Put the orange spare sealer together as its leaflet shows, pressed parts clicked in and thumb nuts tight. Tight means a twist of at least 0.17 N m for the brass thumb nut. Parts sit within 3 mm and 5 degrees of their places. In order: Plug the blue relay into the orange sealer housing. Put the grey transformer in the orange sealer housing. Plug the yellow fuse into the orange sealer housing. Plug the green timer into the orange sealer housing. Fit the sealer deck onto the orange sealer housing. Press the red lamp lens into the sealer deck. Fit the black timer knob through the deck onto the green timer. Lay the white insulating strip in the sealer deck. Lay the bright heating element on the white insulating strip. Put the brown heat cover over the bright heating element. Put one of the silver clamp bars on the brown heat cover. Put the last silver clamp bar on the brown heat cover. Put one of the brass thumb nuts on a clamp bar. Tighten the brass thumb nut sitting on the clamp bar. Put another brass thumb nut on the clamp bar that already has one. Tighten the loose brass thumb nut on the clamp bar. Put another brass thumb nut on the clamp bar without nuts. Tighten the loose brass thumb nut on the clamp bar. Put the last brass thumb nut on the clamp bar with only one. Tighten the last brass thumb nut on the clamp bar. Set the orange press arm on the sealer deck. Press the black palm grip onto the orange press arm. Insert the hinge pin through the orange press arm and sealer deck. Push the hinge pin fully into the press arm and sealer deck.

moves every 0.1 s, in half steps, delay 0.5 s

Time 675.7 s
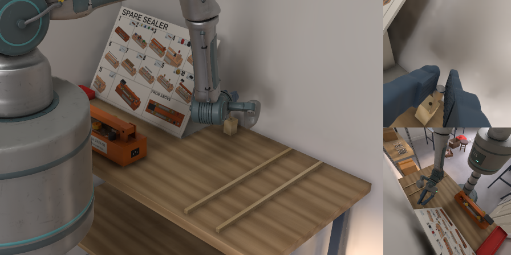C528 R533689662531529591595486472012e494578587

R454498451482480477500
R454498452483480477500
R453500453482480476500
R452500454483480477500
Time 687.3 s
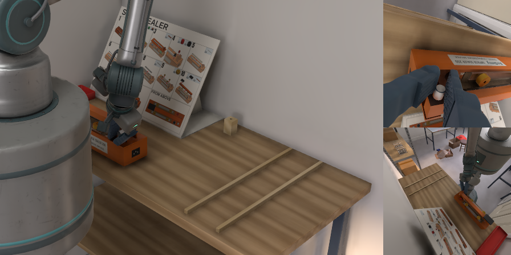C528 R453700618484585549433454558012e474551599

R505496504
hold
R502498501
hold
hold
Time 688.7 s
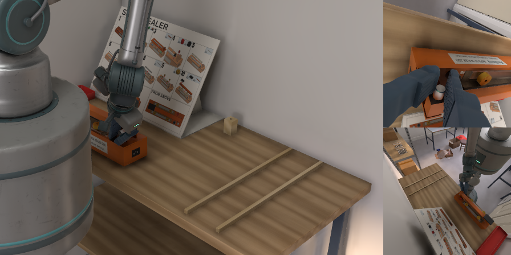C528 R454700619484586549433454558012e474551599

R502498501
R501498498
R499498497
R497498497
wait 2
R499496497
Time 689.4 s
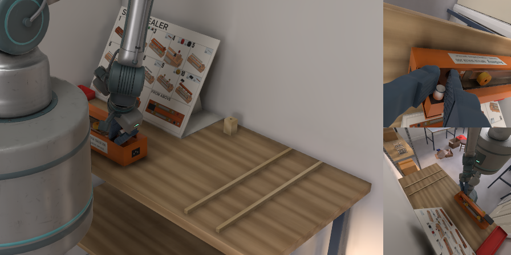C528 R454700619484585549433454558012e474551599

hold
R496498494
R493498490
R489498486
R485498484
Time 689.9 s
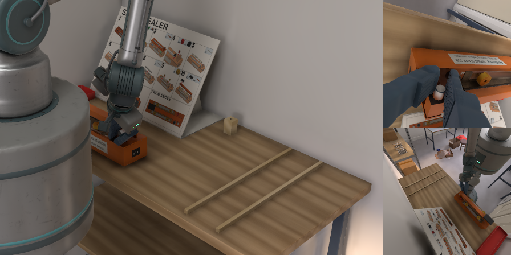C528 R454700619484585550433454558012e474551599

R483498484
R483496484
R483496484
R484498482
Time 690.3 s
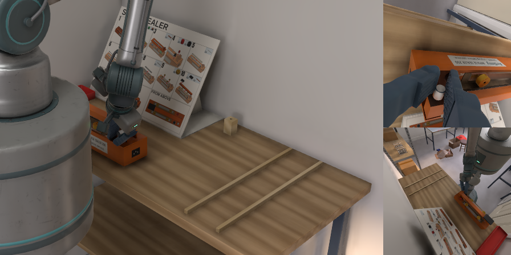C528 R453700617484585550433454558012e474551599

R484498482
R485498484
R489498486
R490498489
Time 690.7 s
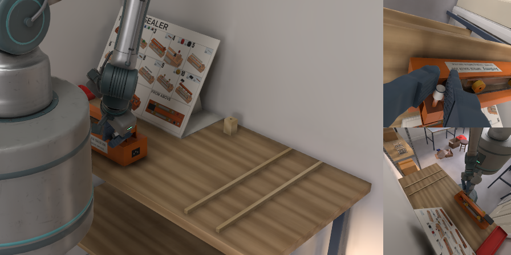C528 R450700614484585550433454559012e474552600

hold
hold
hold
R503498499
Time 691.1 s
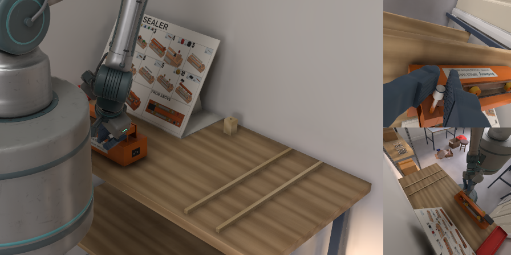C528 R447700611484585550433454558012e474554600

R504498500
R505498503
R505498504
R505498504
R505498504
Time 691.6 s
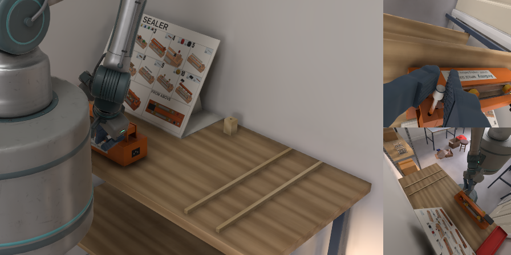C528 R446700611484585550433454558012e474554601

R506498505
R506498505
R508498506
R509498509
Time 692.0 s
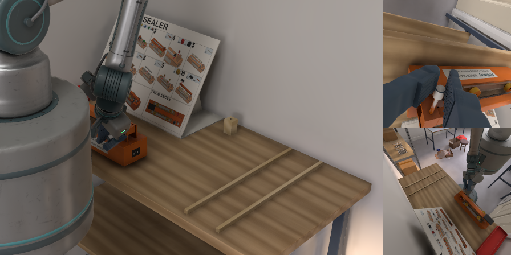C528 R448700612484585550433454558012e474554600

R511498510
R511496510
R511496510
R511496510
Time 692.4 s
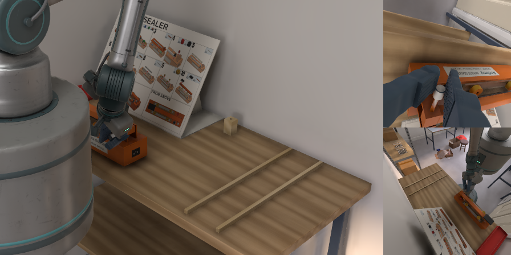C528 R449700613484585549433454558012e474553600

R507498508
R505498504
R503498503
R505498503
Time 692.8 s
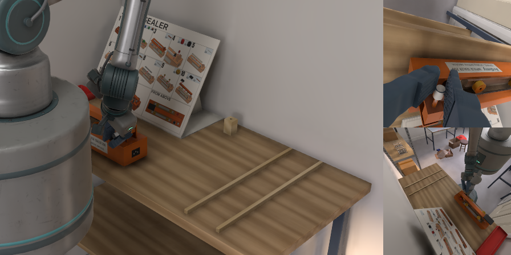C528 R451700615484585549433454558012e474552599

R505498503
R505498503
hold
hold
